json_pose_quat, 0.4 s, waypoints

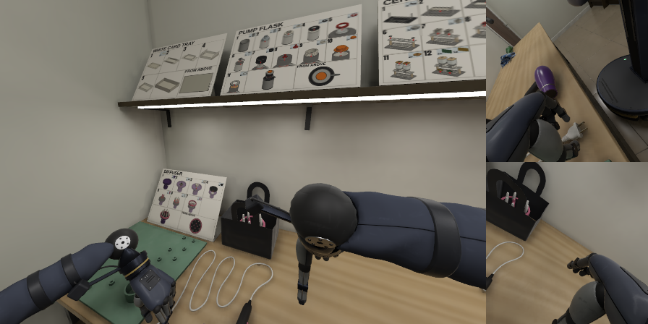R 435 76 235, 0 0 -100, 100 0 0, 96, tips 15 -12 123, 21 106 124, 4 106 125, -13 107 122, -28 104 102. L 273 401 34, 0 0 -100, -17 99 0, 21, tips 15 -22 124, 16 -72 125, 6 -43 74, -10 -40 66, -21 -39 60. Base. Head 32 14. Camera 130 49 539, 83 51 -25, 52 -85 0
{"right": {"position": [0.435, 0.076, 0.235], "rotation": [0.000, 0.707, 0.707, 0.000], "gripper": 0.096, "thumb": [0.015, -0.012, 0.123], "index": [0.021, 0.106, 0.124], "middle": [0.004, 0.106, 0.125], "ring": [-0.013, 0.107, 0.122], "little": [-0.028, 0.104, 0.102]}, "left": {"position": [0.273, 0.401, 0.034], "rotation": [0.000, -0.085, 0.996, 0.001], "gripper": 0.021, "thumb": [0.015, -0.022, 0.124], "index": [0.016, -0.072, 0.125], "middle": [0.006, -0.043, 0.074], "ring": [-0.010, -0.040, 0.066], "little": [-0.021, -0.039, 0.060]}, "base": [0.000, 0.000, 0.000], "head": [0.551, 0.249]}

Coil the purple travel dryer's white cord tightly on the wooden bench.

{"right": {"position": [0.434, 0.076, 0.235]}, "left": {"position": [0.274, 0.400, 0.028], "rotation": [0.001, -0.085, 0.996, 0.002], "gripper": 0.022, "thumb": [0.015, -0.021, 0.124], "ring": [-0.009, -0.040, 0.066]}, "base": [0.001, 0.000, 0.000]}
